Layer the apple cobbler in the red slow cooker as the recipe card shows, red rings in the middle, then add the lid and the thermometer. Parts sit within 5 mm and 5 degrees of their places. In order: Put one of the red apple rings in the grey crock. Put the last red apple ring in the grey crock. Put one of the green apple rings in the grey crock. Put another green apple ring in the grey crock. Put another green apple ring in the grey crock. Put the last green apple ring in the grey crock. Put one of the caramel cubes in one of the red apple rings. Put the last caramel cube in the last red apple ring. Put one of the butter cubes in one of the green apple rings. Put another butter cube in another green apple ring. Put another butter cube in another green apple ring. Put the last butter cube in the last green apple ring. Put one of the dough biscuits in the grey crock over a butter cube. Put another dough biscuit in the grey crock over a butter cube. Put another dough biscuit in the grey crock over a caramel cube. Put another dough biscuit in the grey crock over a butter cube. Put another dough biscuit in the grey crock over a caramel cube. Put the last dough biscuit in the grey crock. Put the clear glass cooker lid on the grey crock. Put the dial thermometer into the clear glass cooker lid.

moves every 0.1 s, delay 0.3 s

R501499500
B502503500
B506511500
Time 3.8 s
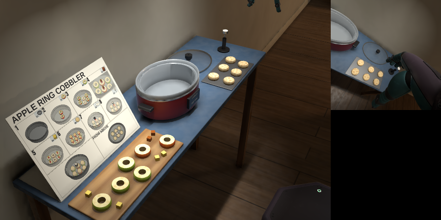C537 R594634597500600500418500557096t515488623i521606624m504606625r487607622l472604602e648512541

R500500499 B513521500
B520532500
B525541500
B529548500
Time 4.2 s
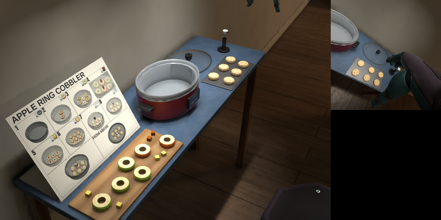C537 R591634595500600500418500557096t515488623i521606624m504606625r487607622l472604602e644512538

B532553500
B534556500
B534556500
B534555500
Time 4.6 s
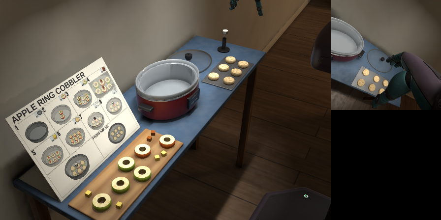C537 R569634586500600500418500557096t515488623i521606624m504606625r487607622l472604602e623512529

B531551499
B528546499
B523538500
B518529500
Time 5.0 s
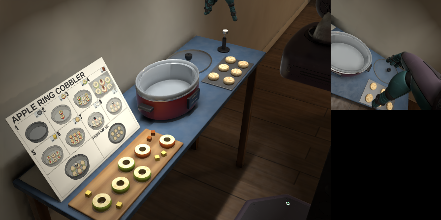C537 R543634575500600500418500557096t515488623i521606624m504606625r487607622l472604602e598512518

B511519500
B505509500
hold
hold
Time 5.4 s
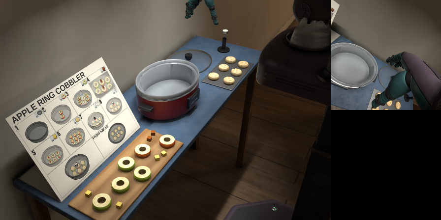C537 R529634568500600500418500557096t515488623i521606624m504606625r487607622l472604602e584512512

hold
hold
hold
hold
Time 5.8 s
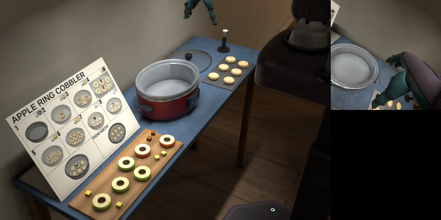C537 R530634568500600500418500557096t515488623i521606624m504606625r487607622l472604602e584512512

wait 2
R501503500e500503500
R501509500e500510500
R501518500e500519500
R501527499e499526502
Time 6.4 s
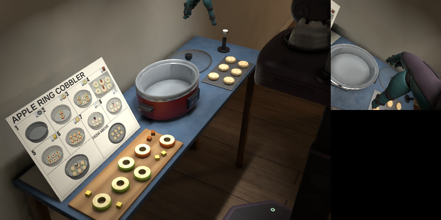C537 R529634568500600500418500557096t515488623i521606624m504606625r487607622l472604602e583512512

R501534499e497530505
R501534499e498530505
R501531500e499530503
R501530500e500529501
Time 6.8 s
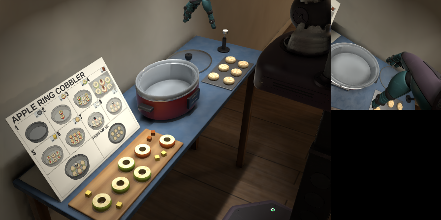C537 R529640568500600500418500557096t515488623i521606624m504606625r487607622l472604602e583519513

R502529500e500529500
R502529499e500529500
R502528499e500528499
R501528499e500528500
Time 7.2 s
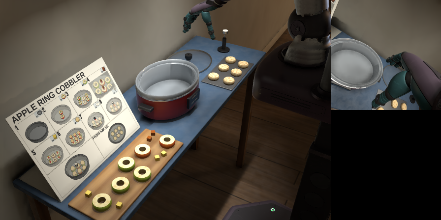C537 R529651568500600500418500557096t515488623i521606624m504606625r487607622l472604602e583528514

R501526500e501528499
R501522500e503527495
R501514500e503520494
hold
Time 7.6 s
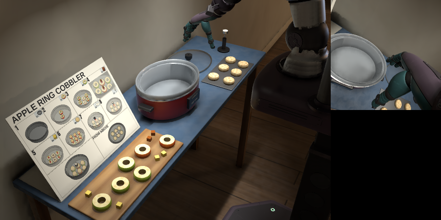C537 R529660568500600500418500557096t515488623i521606624m504606625r487607622l472604602e583537514

hold
hold
hold
hold
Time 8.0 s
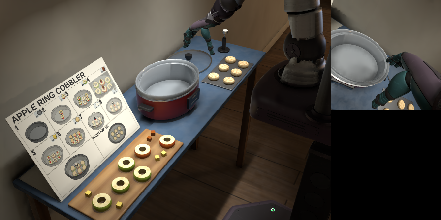C537 R529664568500600500418500557096t515488623i521606624m504606625r487607622l472604602e583542512

Rm500497500
Ri498500500m500480498r500487501l500497502
Ri496500500m500453483r500460494l502476507
Ri495500500m502445459r502439468l506444494
Rm503462455r503450451l507440465
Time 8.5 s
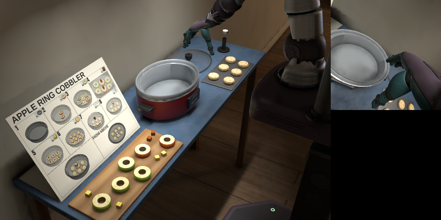C537 R529664568500600500418500557096t515488623i521606624m504599625r487603622l472604603e583542512

Ri498500500m502486468r502476458l504463454
Rl501492468
Rr500500494l500501486
Rt500502501i500498501r500501494l501501494
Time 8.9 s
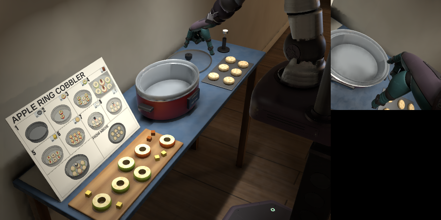C537 R529664568500600500418500557071t515488623i516604624m506544578r490540577l479538574e583542512

R497500492500498500500t500512501i500489501
R493501482500495500500i500488501
R487502468500490500500t500506501i500495501
R483503457500486500500t500512501i500490502m500500498r500500498l500500499
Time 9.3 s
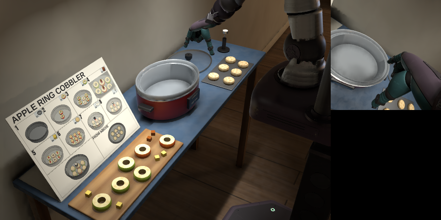C537 R529664568500600500418500557067t515491624i515601625m506544575r490540567l479539560e583542512

R480504449500484500500t500500499i500498500m500499500r500500499l500500501
R478505444500482500500t500500499l500500501
R477505442500482500500t500497499m500500501r500500501
R476505440500481501500t500515500i500486500m500500498r500501499l500500499
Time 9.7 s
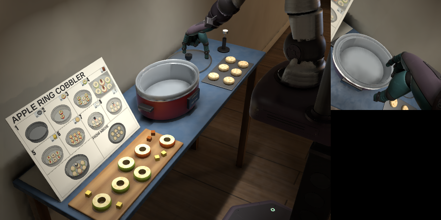C537 R524665557500600500411500546048t515503626i515589627m506544574r490540565l479539559e584541509

R476504439500481501500t500501500i500498500m500501500r500501500l501500500
R475503438499481501500i500503499
R475505438499482500500m500500501r500500501
R476509439499482500500i500504500
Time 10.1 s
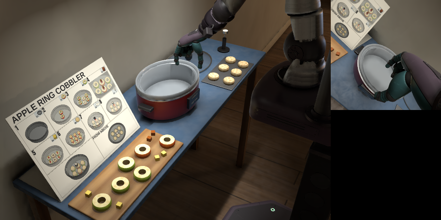C537 R516667538500600501404500528040t515509625i515583626m506543573r490541565l479539559e582541507

R478513440500483500500
R479516442500483500500
R481524446500484500500
R483532450500486500500
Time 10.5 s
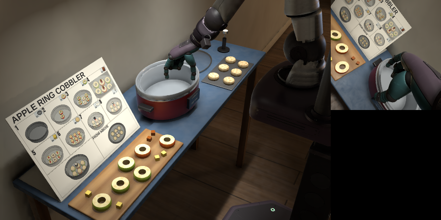C537 R508669519500600500400500509051t515502625i515592625m506544574r490540566l479539560e578541504

R485543456500488501500
R486550463500491501500
R489554473500493501500
R493555483
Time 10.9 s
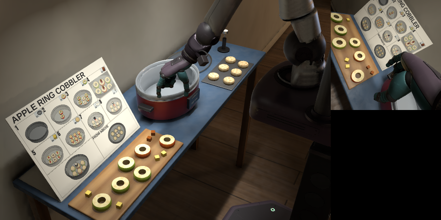C537 R502678503501600500400501493051t515502625i515592626m506544574r490540566l479539560e564546500

R498550492e446541483
R501543497e457537487
R501529499500499501500e471527491
R502516500
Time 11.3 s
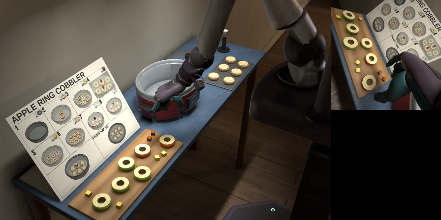C537 R499695496500600500401500487051t515502625i515592626m506544574r490540566l479539560e544558494

hold
R502502500500500500500
hold
R501500500
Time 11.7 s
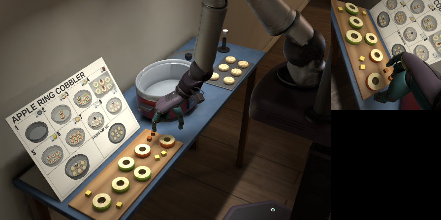C537 R499703496500600500401500486051t515502625i515592626m506544574r490540566l479539560e537565492

hold
hold
hold
R502498501
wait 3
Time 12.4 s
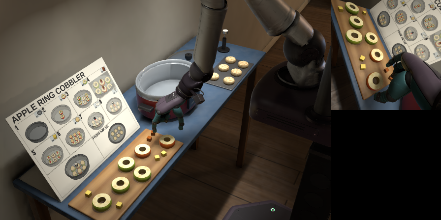C537 R499703495500600500401500486051t515502625i515592626m506544574r490540566l479539560e536565492

R501504499
R501510499
R500518499
R499524500
R500529501
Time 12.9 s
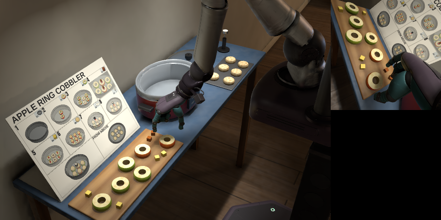C537 R499703495500600500401500486051t515502625i515592626m506544574r490540566l479539560e536566492

R500529501
R500525501
R500519500
hold
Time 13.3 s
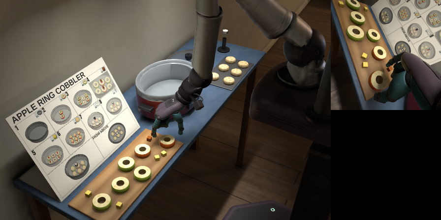C537 R499711495500600500401500486051t515502625i515592626m506544574r490540566l479539560e529573491

hold
R501502500
hold
hold
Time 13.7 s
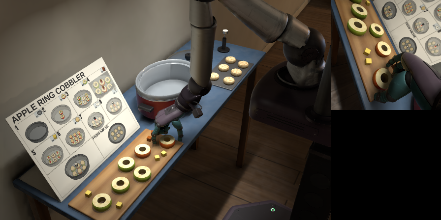C537 R498717495500600500401500486051t515502625i515592626m506544574r490540566l479539560e526578491

hold
Rt500504500i500496500
hold
Ri500496500
Rt500503500i500496500
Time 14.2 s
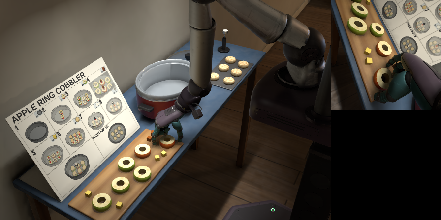C537 R498717495500600500401500486046t515505625i515588626m506544574r490540566l479539560e525579491

Rt500503500i500496500
Rt500503500i500496500
Rt500503500i500496500
Rt500503500i500496500
Rt500503500i500496500
Rt500503500i500495500
Rt500499500i499500500
Rt500503500i500497500m500500499r500500499l500500499
Rt500508499i500492499m500500497r500500497l500500498
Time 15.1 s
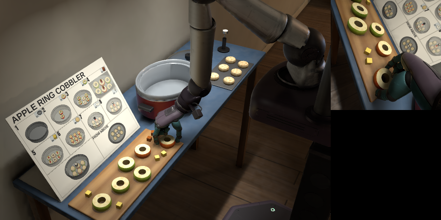C537 R498717495500600500401500486037t515510625i515580626m506544574r490540566l479539560e526579491

Rt500512499i501489499l500500497
Rm500500497r500500497
Rt500513499i501487498m500500497r500500497l501501497
Rm500500497r500500497
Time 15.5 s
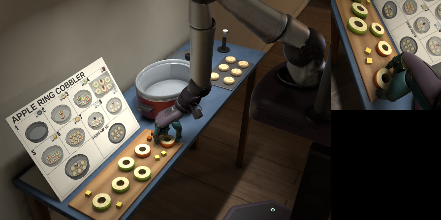C537 R498717495500600500401500486035t515511624i515579626m506544572r490540563l479539557e525579491

R501497500m500500497r500500497l501501498
R502488500m500500497r500501497l500500498
R502476501
R502462503m500500497r500501497l500500498
R501451505
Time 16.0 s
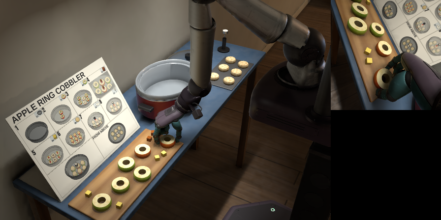C537 R498717495500600500401500486035t515511624i515578625m506544568r490540560l479540554e526578491

R501443508
R500439511m500501498r500501499l500501499
R500438516
R499439522e562457527
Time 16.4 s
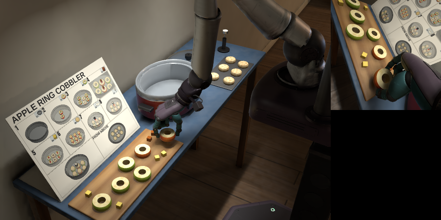C537 R498706496500600500401500486035t515511624i515578625m506544565r490541557l479540552e536565493

R499446532e559466534
R499454542e553476540
R498464551e544486543
R496471558e533493539
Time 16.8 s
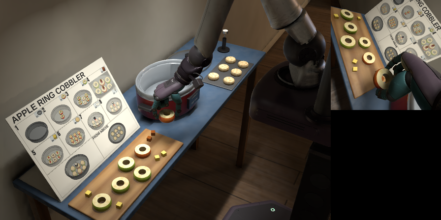C537 R498687501500600500401500486035t515511624i515578625m506545563r490542556l478541551e555551501

R495479564e519499530
R495485567e507503522
R497490568e499506517
R499492567e494508516
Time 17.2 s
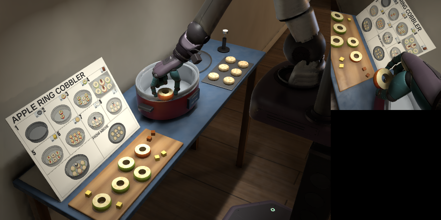C537 R497675516500600500401500486035t515511624i515578625m506545563r490542556l478541551e566547513

R499495566e491511517
R499499565e488513521
R498505565e485518526
R498512564e483523531
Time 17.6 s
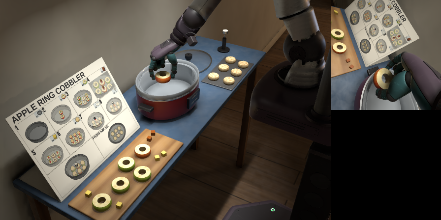C537 R495672537500600500401500486035t515511624i515578625m506545563r490542556l478541551e566549519

R497525557e481529536
R497537548e481534539
R497549532501500500500e481538540
R498556517e484539539
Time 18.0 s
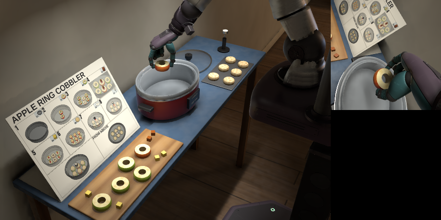C537 R494674557500600500401500486035t515511624i515578625m506545563r490542556l478541551e561556528

R500558506e487539537
R501556500e490538534
R502548500e493534529
R501538500
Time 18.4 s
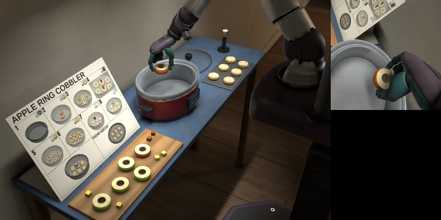C537 R493689568501600500401501486035t515511624i515578625m506545563r490542556l478541551e555567540

R501524500
hold
R501504500
hold
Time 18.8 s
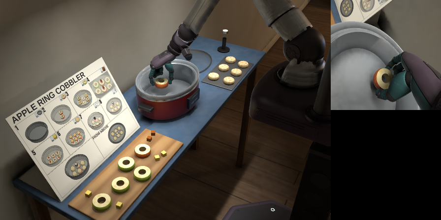C537 R493704568500600500401500486035t515511624i515578625m506545563r490542556l478541551e553577547

hold
hold
hold
hold
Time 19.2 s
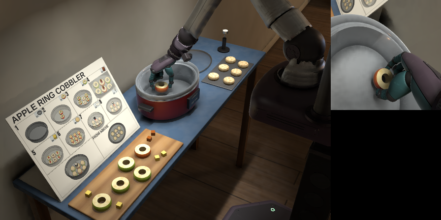C537 R493706568500600500401500486035t515511624i515578625m506545563r490542556l478541551e553577548

R501499499
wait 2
R501500499
R501501500
R501503500t499513499i502488499r499501499l500501499
R500505500
R500506500
R501506499
R501505499
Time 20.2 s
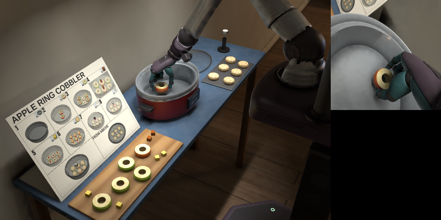C537 R493707568500600500401500486035t514512624i515578626m506545563r490543556l478542551e553578549

R501504499
R501504500
R501505500t502513499
R501504499
